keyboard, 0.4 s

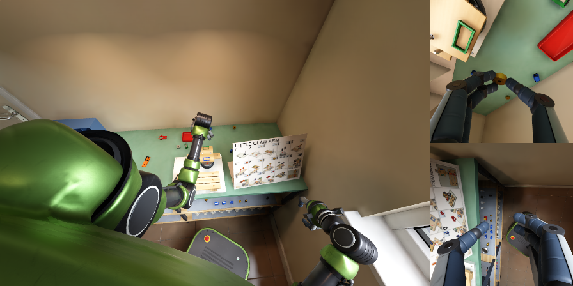R 385 673 138, 13 97 22, 21 19 -96, 41, tips 0 -30 145, 12 28 147, -12 29 147. L -42 700 602, 25 95 16, -57 1 82, 14, tips 0 16 145, 12 -18 146, -12 -12 146. Base. Camera 1655, 0 79 61, 100 0 0

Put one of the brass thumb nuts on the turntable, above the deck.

L> a27 r22 s82 l1 x14
